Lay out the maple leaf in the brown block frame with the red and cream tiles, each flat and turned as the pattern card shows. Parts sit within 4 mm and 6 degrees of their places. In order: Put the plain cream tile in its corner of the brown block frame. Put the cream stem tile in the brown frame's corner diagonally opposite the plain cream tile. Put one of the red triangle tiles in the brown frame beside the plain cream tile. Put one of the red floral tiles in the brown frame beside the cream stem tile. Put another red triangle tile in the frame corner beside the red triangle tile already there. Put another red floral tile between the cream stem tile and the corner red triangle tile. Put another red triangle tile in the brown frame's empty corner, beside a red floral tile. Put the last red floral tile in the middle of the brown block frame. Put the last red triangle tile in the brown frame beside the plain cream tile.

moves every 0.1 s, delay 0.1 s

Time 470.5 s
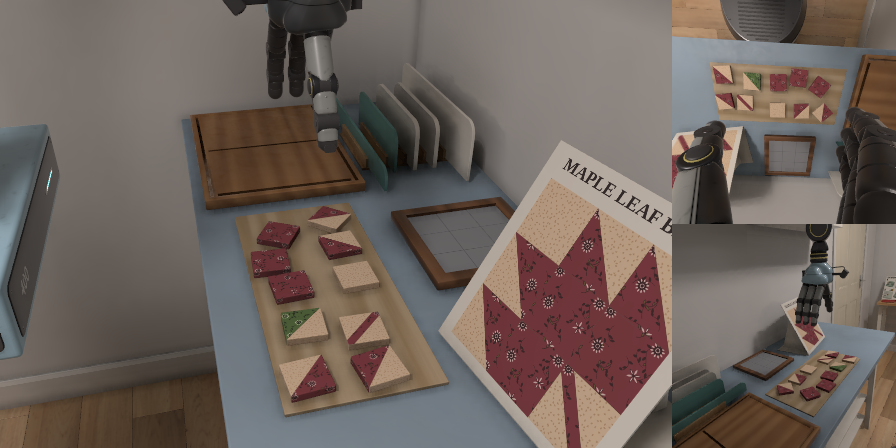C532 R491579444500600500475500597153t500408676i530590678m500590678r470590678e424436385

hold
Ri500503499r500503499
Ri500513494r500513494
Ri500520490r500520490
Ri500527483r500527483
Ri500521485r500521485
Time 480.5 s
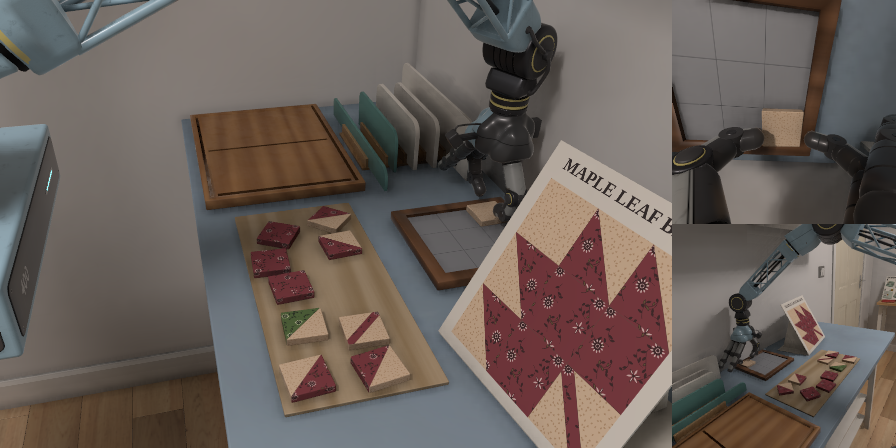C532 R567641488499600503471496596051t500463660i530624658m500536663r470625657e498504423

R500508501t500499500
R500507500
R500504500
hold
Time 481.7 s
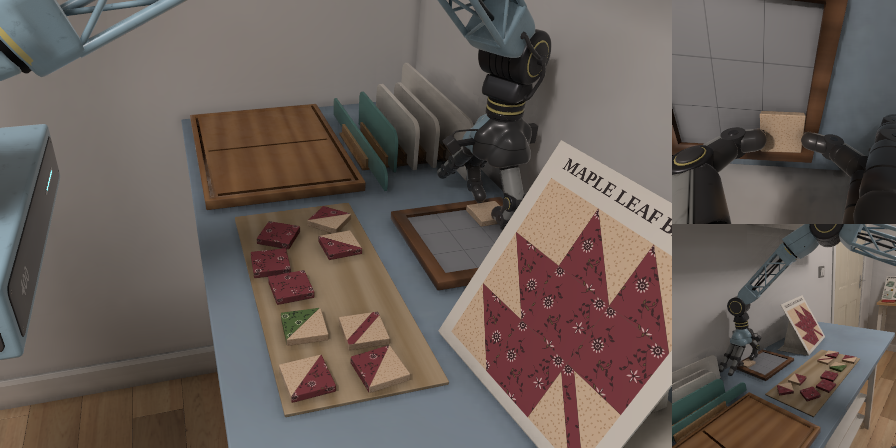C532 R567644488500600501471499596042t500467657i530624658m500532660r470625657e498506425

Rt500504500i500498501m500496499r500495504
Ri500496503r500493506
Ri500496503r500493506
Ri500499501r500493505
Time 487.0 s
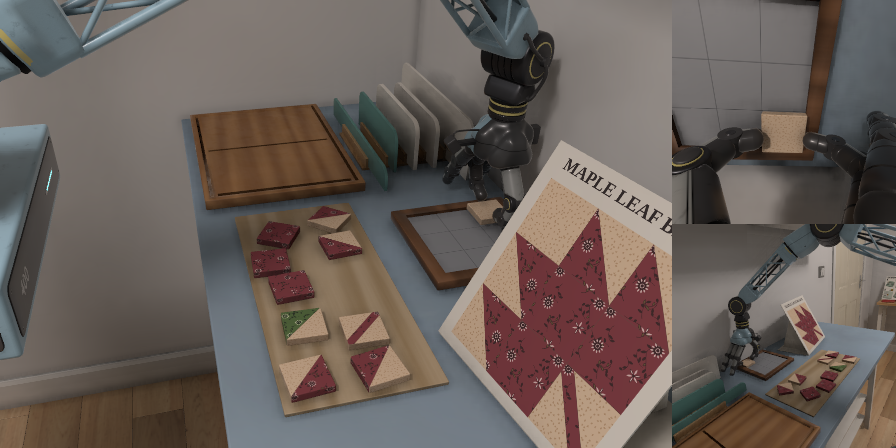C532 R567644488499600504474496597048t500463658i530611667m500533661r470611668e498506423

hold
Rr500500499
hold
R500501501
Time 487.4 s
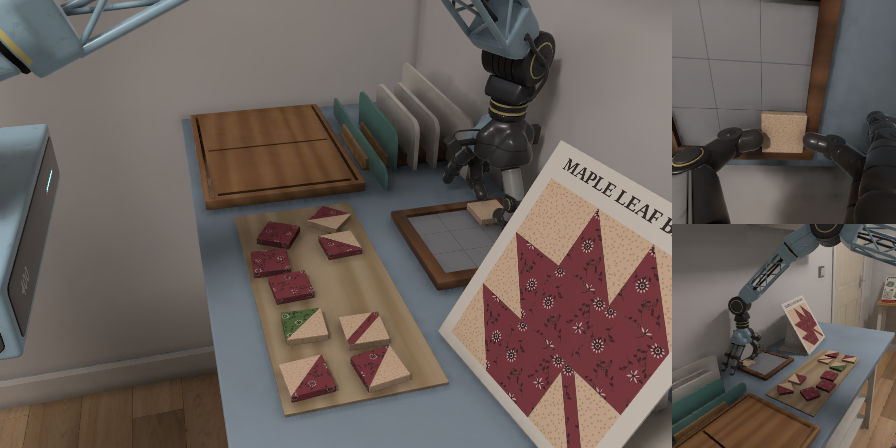C532 R567644488499600504474496597048t500463658i530611667m500533660r470610667e498506423

R501502501t500502499m500497499
Rt500501500m500499500
Rt500500501m500501500
R500500501t500499501
Rt500499502m500502500
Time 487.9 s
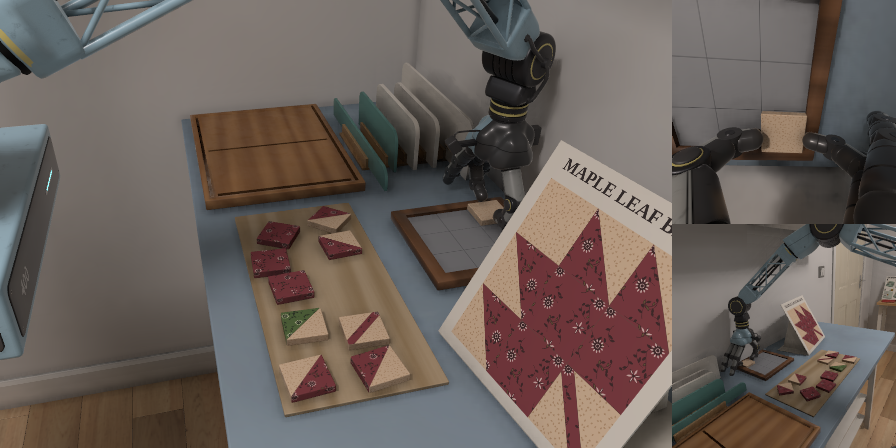C532 R568644488499600504474496597048t500462659i530611667m500533660r470610667e498507423

Rt500499503m500502502
Rt500498504m500502502
Rt500499503
Rt500500501
R500498499
R501494497t500501498
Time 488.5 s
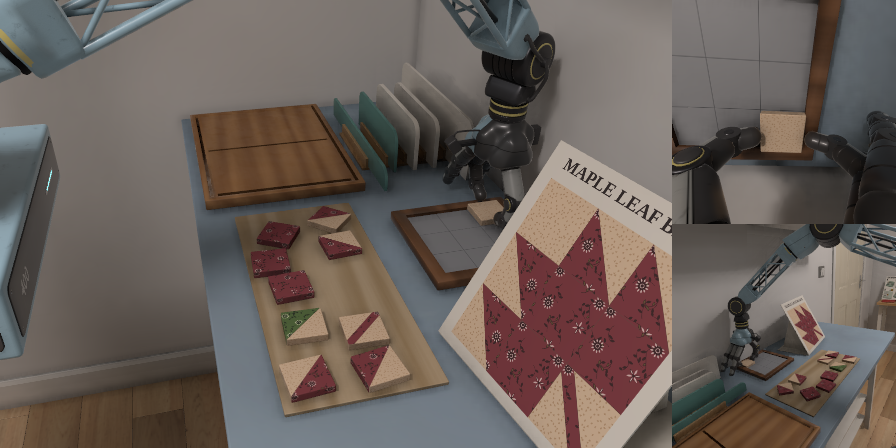C532 R568644488499600504474496597054t500459663i530611667m500536662r470610667e498507423

R501489494t500502497
R500485491501499500500t500501499i500504497m500501502r500505497
R495486489501495500500i500509494r500508494
R488489484500490500500i500510492r500509494
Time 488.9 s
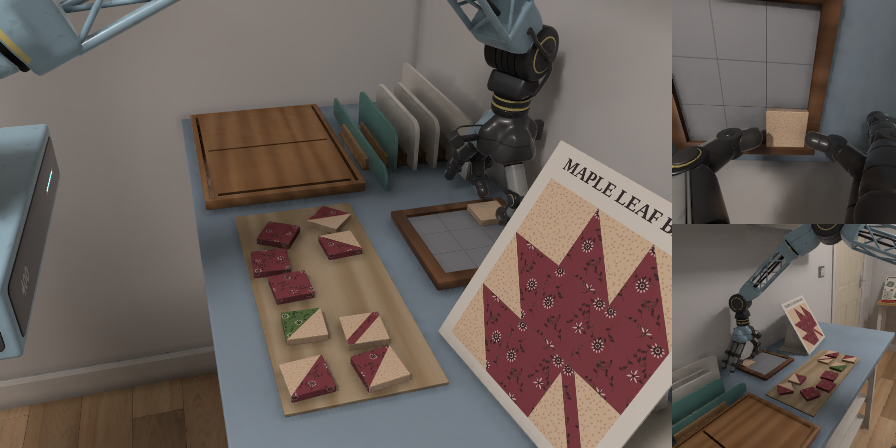C532 R568639486499600505473495596053t500461661i530613666m500537663r470613666e498502420

R475492472500481500500i500508494r500508494
R464493459500473501500i500505496r500506495
R459495447500469501500i500503497r500504497
R458498443500469501500i500503497
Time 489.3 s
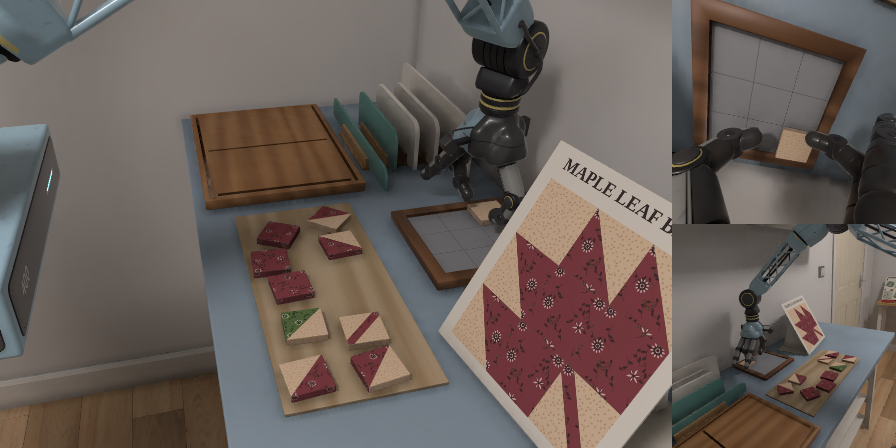C532 R557636473498600504446495584053t500461662i530622659m500537664r470623658e495489407

R455499443500468501500i500502498
R453497444500468501500
R454499444500468501500
R456502443500469502500
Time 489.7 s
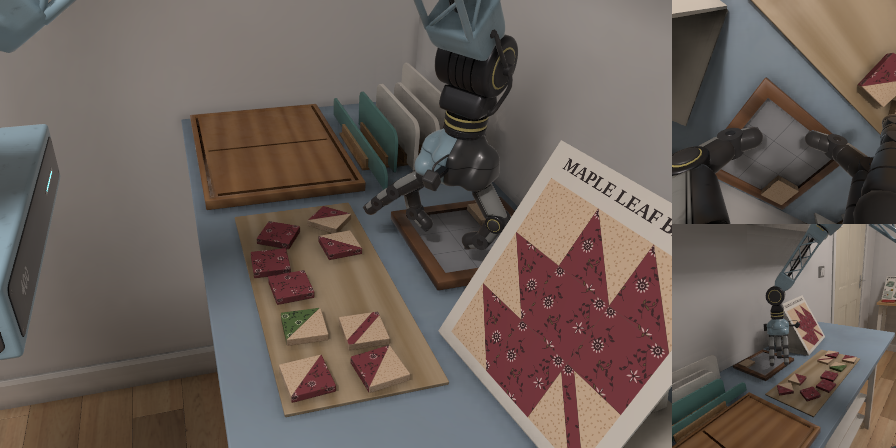C532 R538635450497600503414496551053t500461662i530624657m500537664r470625657e490477389

R458504443499469502500
R458503443499468501500
R458504447500468501500
R461505451500471501500
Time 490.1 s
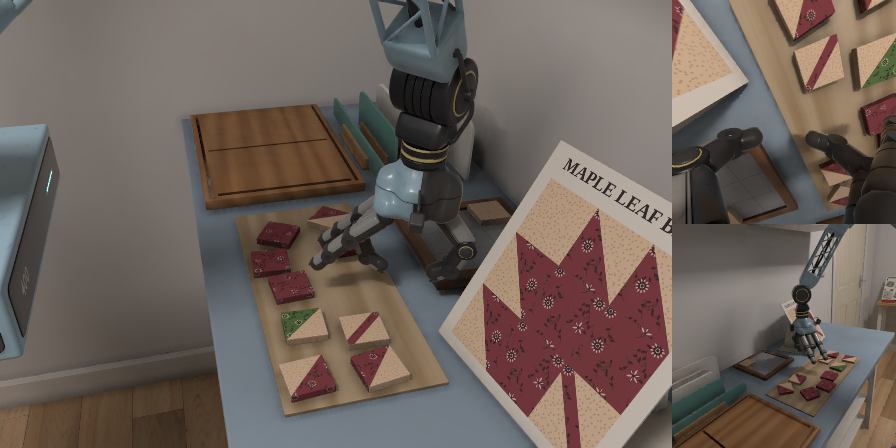C532 R521637426495600501400495508053t500461662i530624657m500537664r470625657e485470373

R470507463499478502500
R480506477499485501500
R491506490500492501500
R498506496
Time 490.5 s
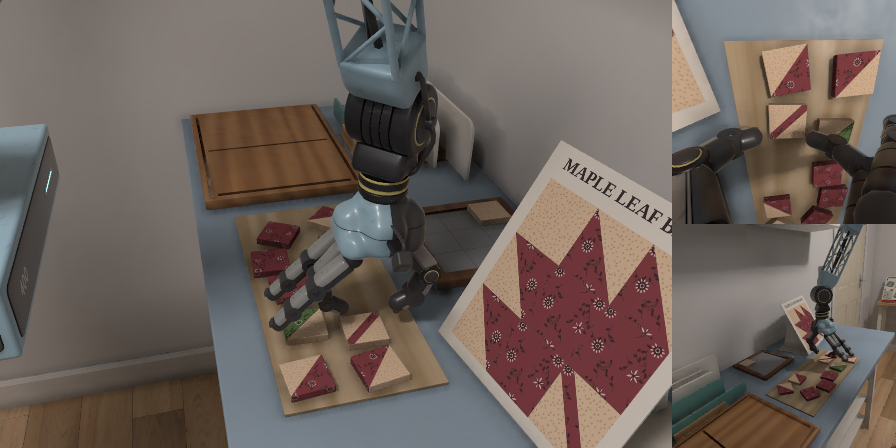C532 R510639413495600499403495478053t500461662i530624657m500537664r470625657e483469367

R501505499
hold
R500501500
hold
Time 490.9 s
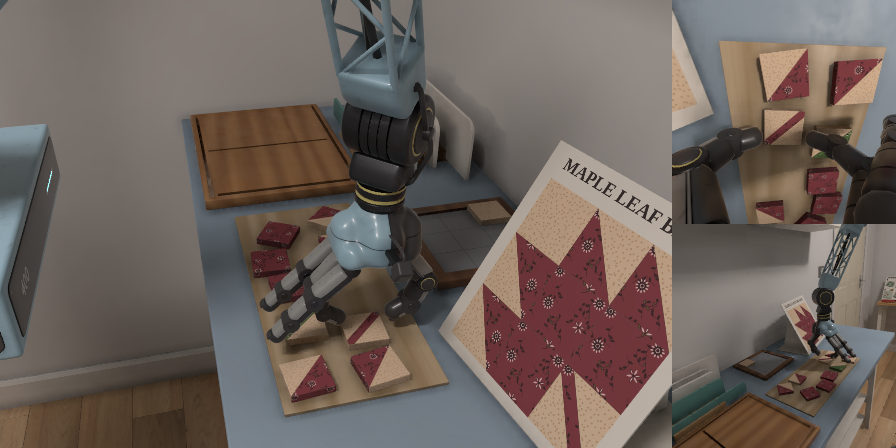C532 R510641412494600499403494478053t500461662i530624657m500537664r470625657e484470367

hold
hold
R500502500
R500506499
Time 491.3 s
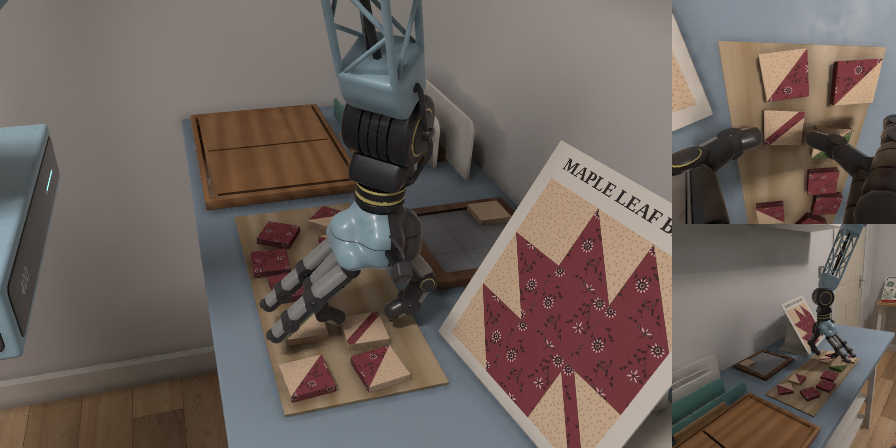C532 R510641412494600499403494478053t500461662i530624657m500537664r470625657e485470367

R499509500
R499510500
R499508501
R499505500
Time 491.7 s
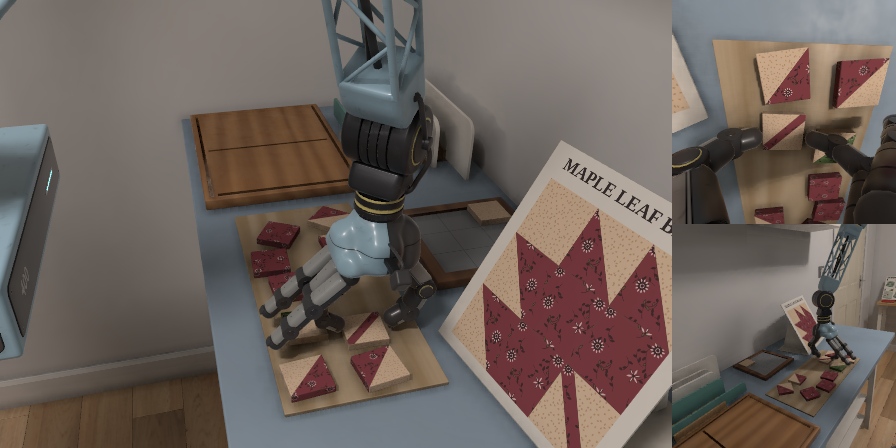C532 R509645412494600499403494478053t500461662i530624657m500537664r470625657e487472369

hold
hold
hold
Rt500503496m500497496
R500500500t500505496m500495496
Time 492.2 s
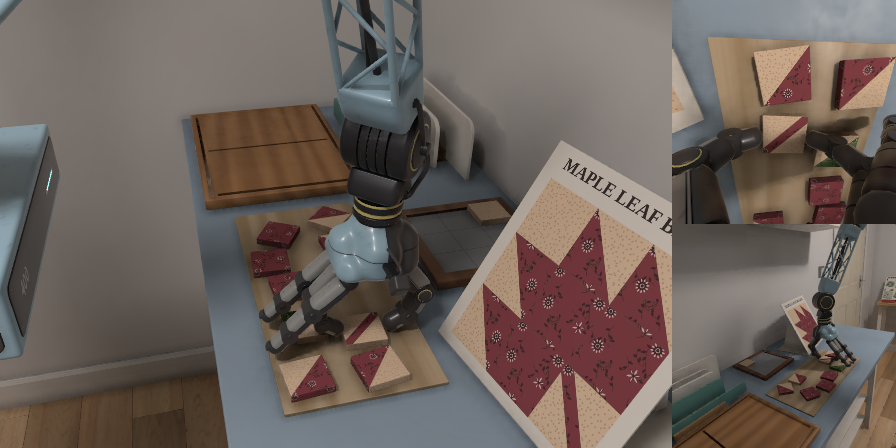C532 R509646412494600499403494478052t500462661i530624657m500536663r470625657e487472369

Rm500495497
Rt500500501m500501500
Rt500499503i500497502m500497499r500498502
Ri500493506r500496504
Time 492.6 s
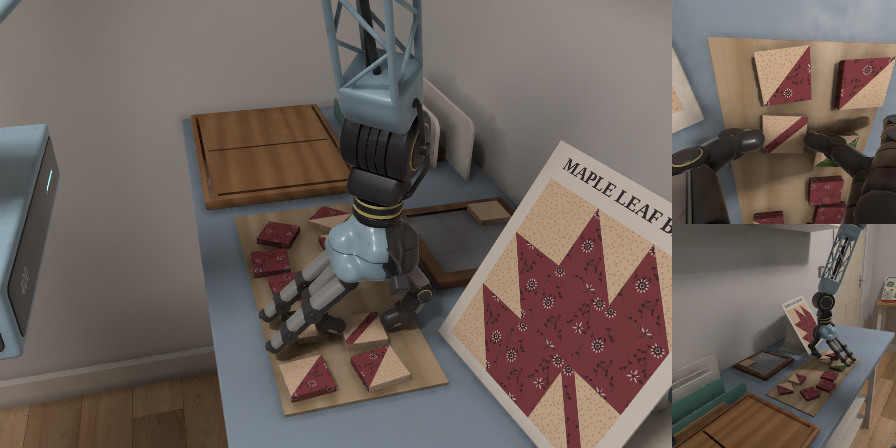C532 R509646412494600499403494478048t500464659i530623658m500535661r470624658e487472369

R500499500t500500501i500493506m500497498r500495505
Rt500501499i500494505r500495504
Rt500502499i500494505r500496503
Rt500503497i500495503m500497499
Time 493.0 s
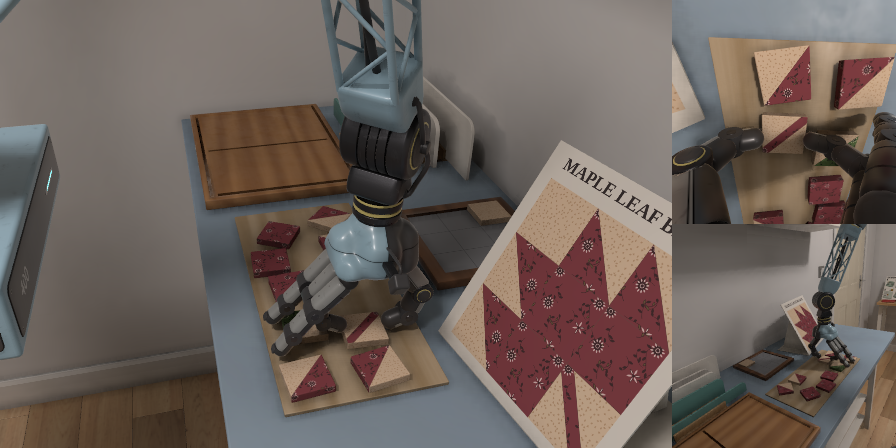C532 R509645412494600499403494478048t500463660i530615665m500534660r470616665e487472369

R500500500
R500499500
R500497500t500502499i500499501
R500495500
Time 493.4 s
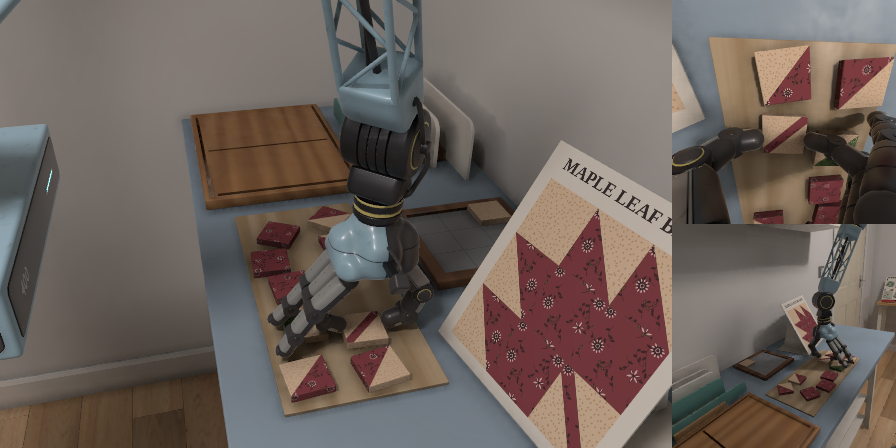C532 R509645412494600499403494478048t500463658i530612667m500534660r470613667e487472369

R500493500
R499490500
R499489500
R500490500
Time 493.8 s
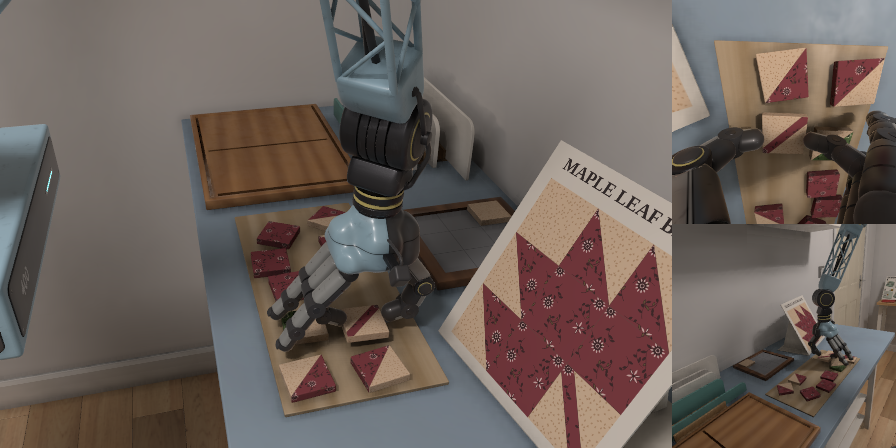C532 R509641412494600499403494478048t500463658i530611668m500534660r470613667e484470367

R500494499
hold
hold
hold
R505495506
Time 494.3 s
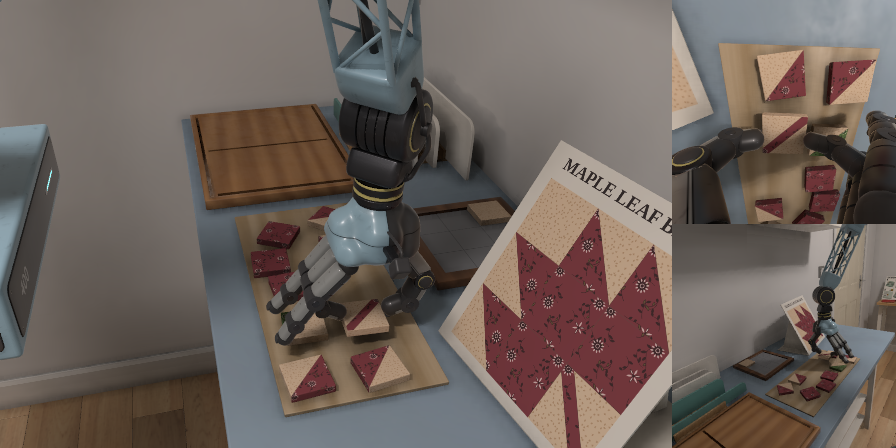C532 R509640412494600499403494478048t500463658i530611668m500534660r470613667e483469366

R512491514
R523490526
R532492535499499500500
R539493542
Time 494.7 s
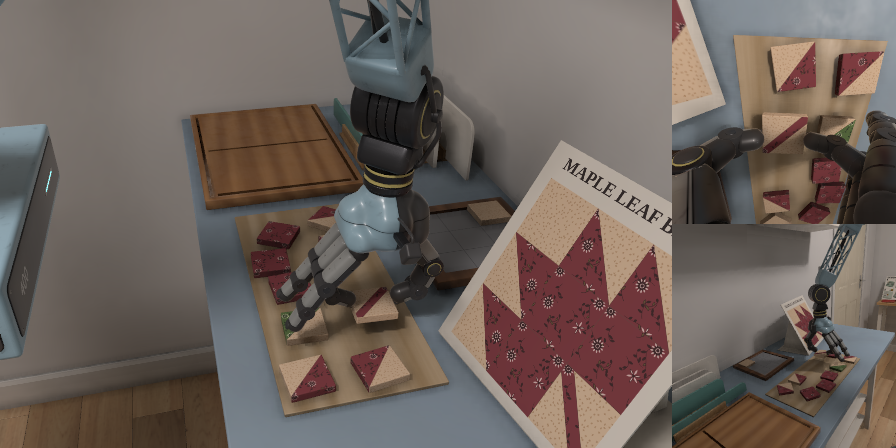C532 R515636419494600499403494478048t500463658i530611668m500534660r470613667e486471369

R542496544500499499500
R543498544501498499500
R543500543
R540502541
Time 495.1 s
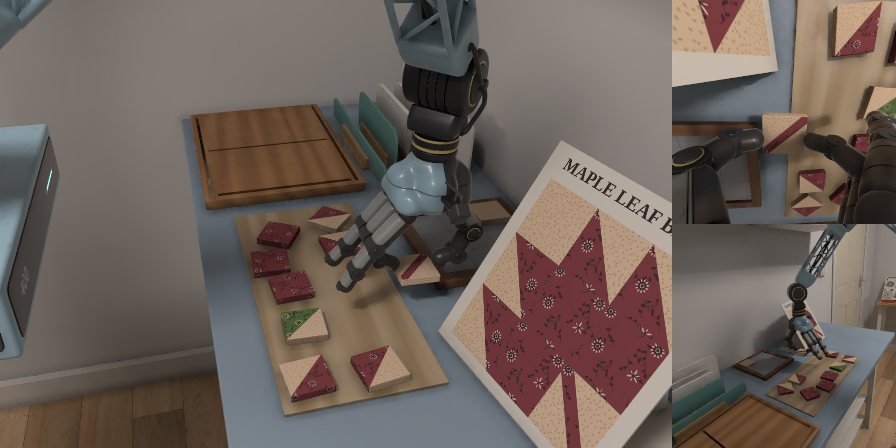C532 R533635437494600499403494475048t500463658i530611668m500534660r470613667e494481376

R535504539500499499500
R526506529
R516508519
R507508508
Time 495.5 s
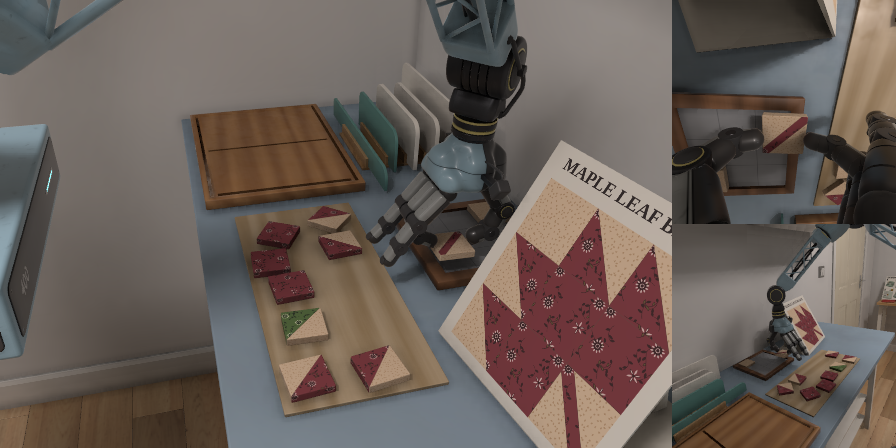C532 R546637452494600498404493474048t500463658i530611668m500534660r470613667e500490383

R503508502
R502506500
R501504500
R500502500
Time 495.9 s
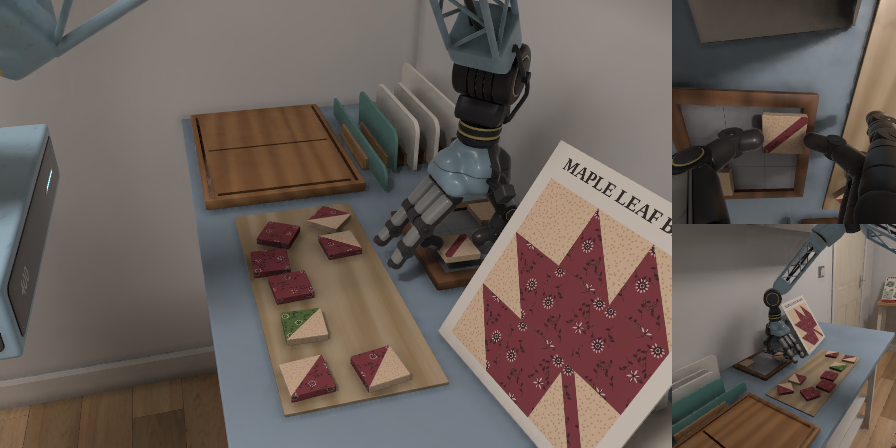C532 R547640453494600498404494474048t500463658i530611668m500534660r470613667e501492385

hold
hold
hold
R501503500
R501506499
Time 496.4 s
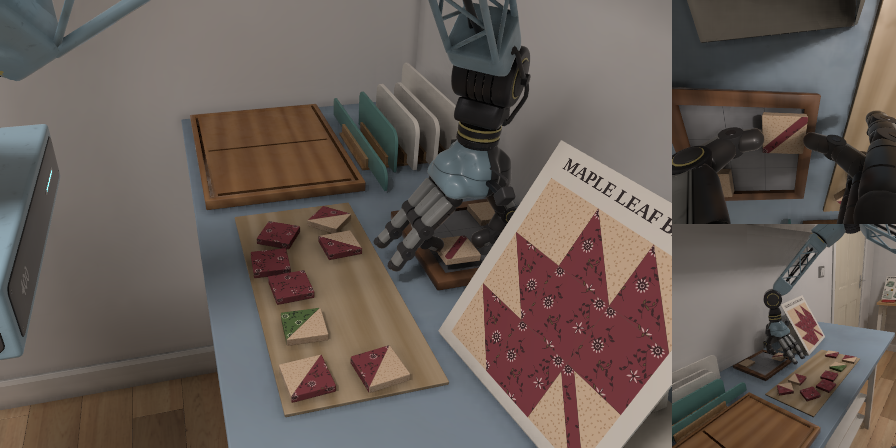C532 R547640453495600499403494474048t500463658i530611668m500534660r470613667e502493385

R501507499
R500506499
R500505500
R500505499
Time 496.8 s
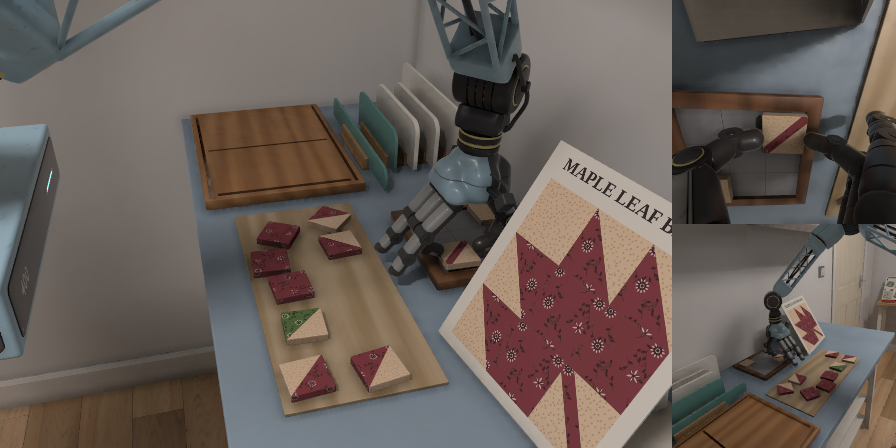C532 R547643453494600499403494474048t500463658i530611668m500534660r470613667e503494385

R500503499
R499502498
hold
R499500499
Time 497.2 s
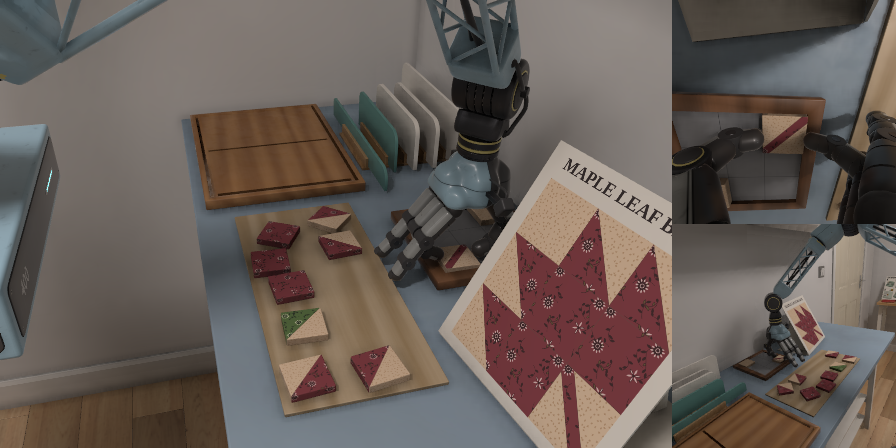C532 R547644452495600499403494474048t500463658i530611668m500534660r470613667e503495385

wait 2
Rt500501500m500498500r500503498
R500498499m500499500r500501499
R500496499t500500501m500501500r500501500
R500494500t500499501m500501500
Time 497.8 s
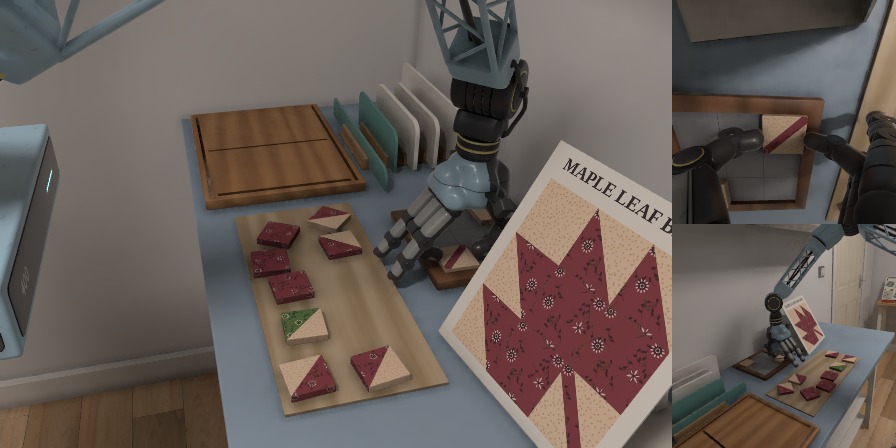C532 R547644452495600499403494474048t500463658i530611668m500534661r470612667e503494385

R500491500t500498502m500502501r500501499
R498487499i500507495m500502503r500506495
R492487495500505500500i500510492m500502503r500509493
R484490491500512500500i500510492r500509493
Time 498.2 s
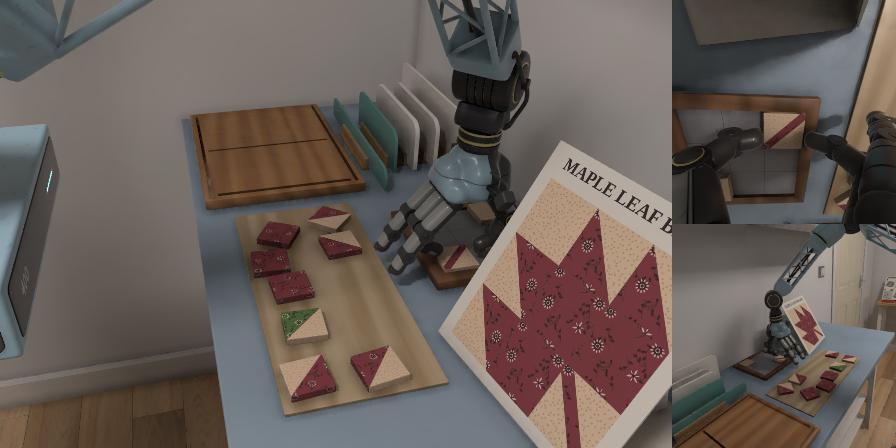C532 R547639452495600499403495475052t500462660i530614665m500537663r470616664e500490384

R470493484500521500500i500507494r500506495
R458495476500529500500i500505496r500503497
R453496465500533500500t500499501
R456497458500534501500r500504496
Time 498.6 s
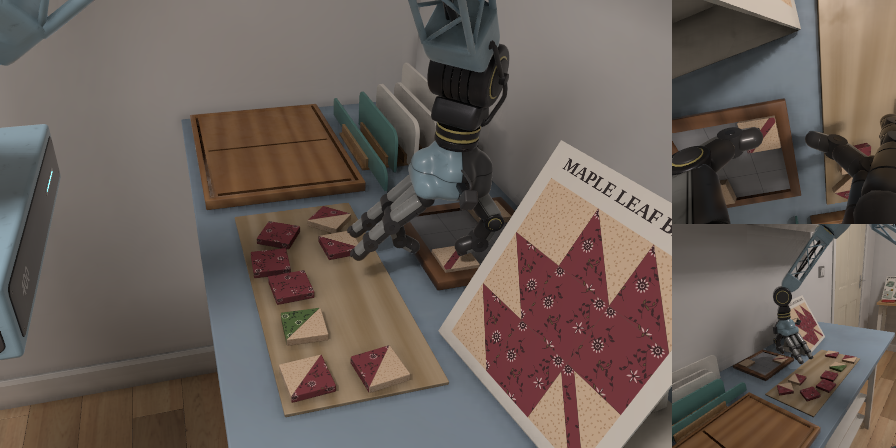C532 R533637444495600501400495508053t500461661i530624658m500537664r470621660e491477383

R463499451500534501500r500503497
R469500447500535501500
R475500441500535501500
R481500438500534501500r500503497
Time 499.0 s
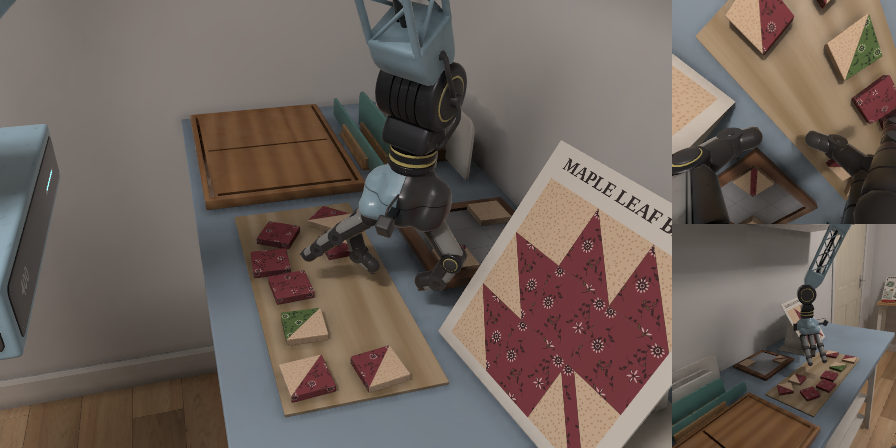C532 R519637423496600503417495555054t500461662i530624657m500537664r470620662e481466377

R489502438500534501500
R495505444500532501500r500503497
R500507458500525501500r500503497
R501508474500517501500r500503497
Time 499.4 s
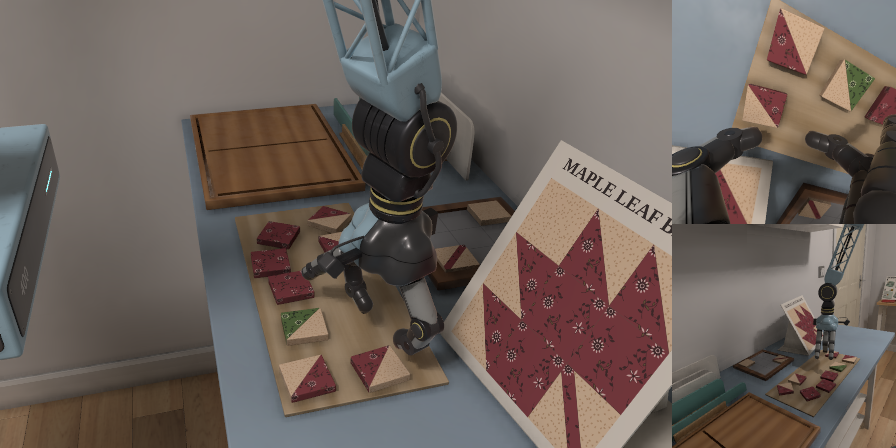C532 R515638399498600506451494587054t500461662i530624657m500537664r470618663e478463368

R501507489500508500500r500504497
R499506497499502500500
R499504500r500506495
R500503501r500505496
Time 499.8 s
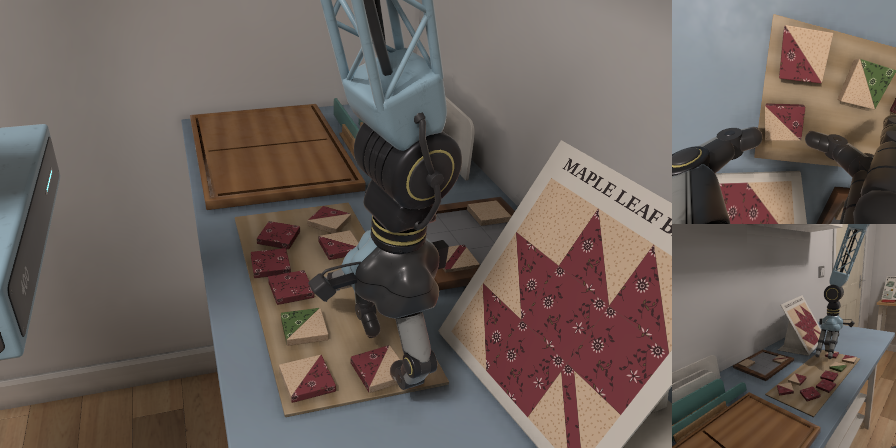C532 R515641395498600506461494592054t500461662i530624657m500537664r470619662e479465368

R500501500500500500500r500505496
R500500500
hold
Rr500502498
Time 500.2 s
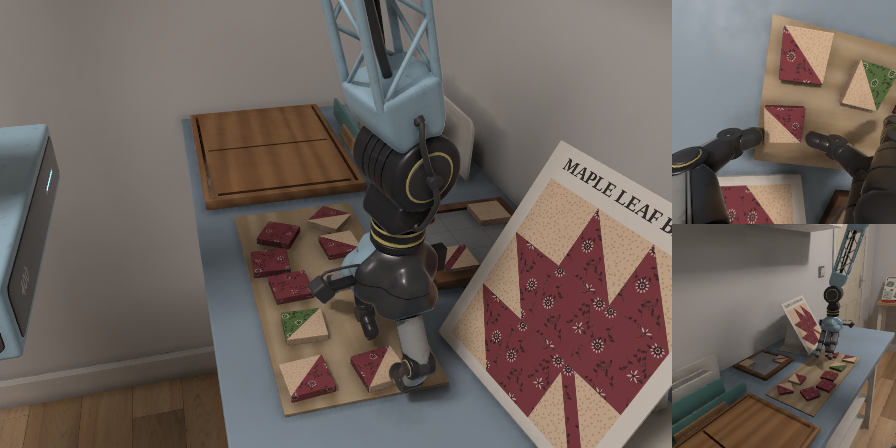C532 R515641395498600506461494592054t500461662i530624657m500537664r470623659e479465368

R500501500
R499503500
R499506500
R499509500
R500510500
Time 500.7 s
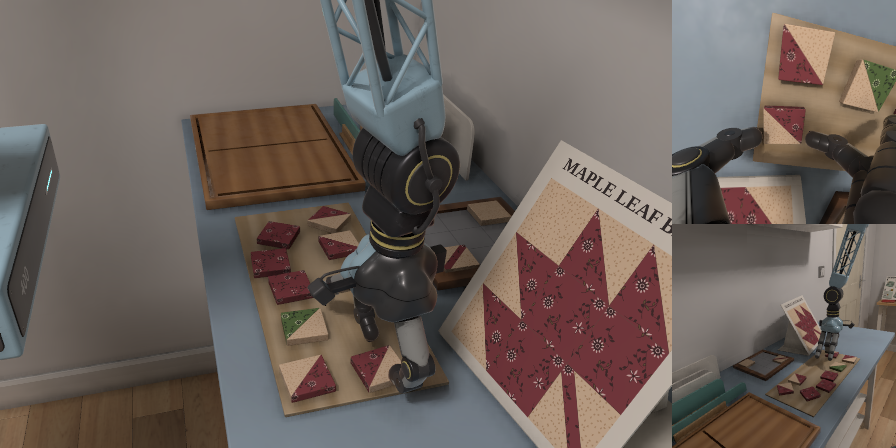C532 R515643395498600506461494592054t500461662i530624657m500537664r470623659e481466369

R500508501
R500505501
hold
hold
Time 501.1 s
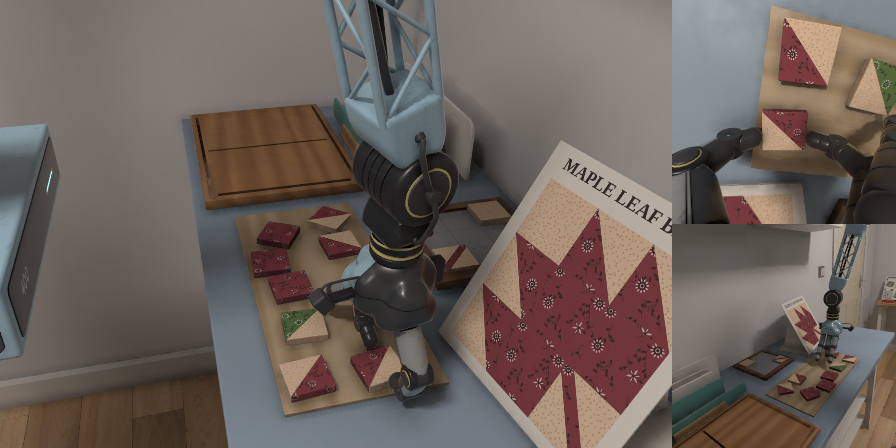C532 R515646395498600506461494592054t500461662i530624657m500537664r470623659e483468370

Rt500502497m500498497r500502498
Rt500505496m500495496
Rm500495497
Rt500499501m500499500
Rt500499502i500497503m500497500r500501499
Ri500493505r500498501
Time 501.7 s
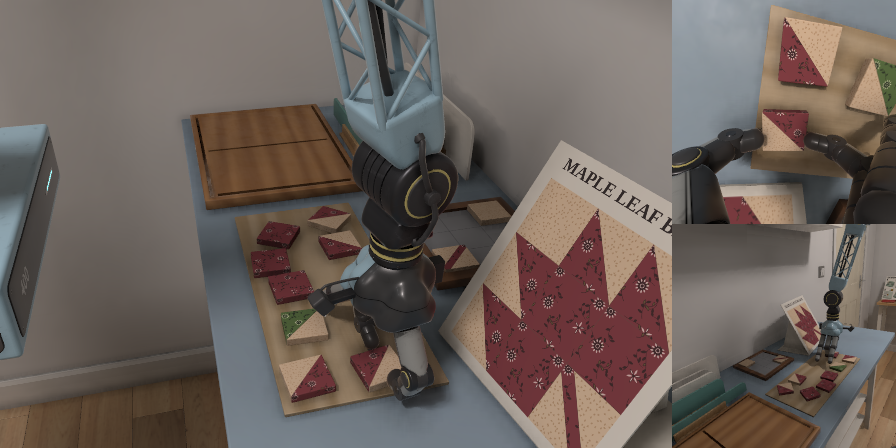C532 R515646395498600506461494592049t500463659i530624657m500534661r470622659e483468370

R500499500t500502500i500494505m500497498r500497502
Ri500494504r500498502
R500499500i500493505
Rt500503498m500497499r500502498
